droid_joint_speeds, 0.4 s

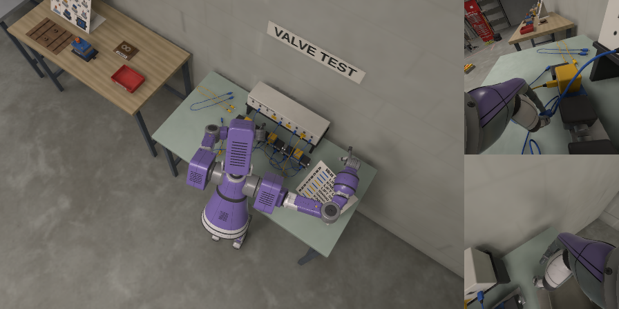R joints 61 101 -40 95 96 -66 78, 421 -522 325, 30 54 -79, 38 -82 -42, 14, tips 15 27 124, 15 68 125, 7 43 74, -10 40 66. L joints 78 15 -84 89 40 -113 166, 488 58 81, 28 -12 -95, 1 -99 13, 1, tips 18 -36 124, 18 -59 125, 7 -45 63, -10 -43 56. Torso joints 494. Base. Camera -582 -171 2198, 39 12 -91, 35 -94 2

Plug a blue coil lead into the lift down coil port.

[0.00, 0.00, 0.00, 0.00, 0.00, 0.00, 0.00, 0.86, 0.000, 0.000, 0.000, 0.000, 0.000, 0.000, 0.000, 0.000, 0.000, 0.000, 0.000, 0.000, -0.05, -0.03, -0.02, -0.10, -0.06, 0.08, -0.02, 1.00, 0.000, 0.000, 0.000, 0.000, 0.000, 0.000, 0.000, 0.000, 0.000, 0.000, 0.000, 0.000, 0.000, 0.000, 0.000, 0.000]
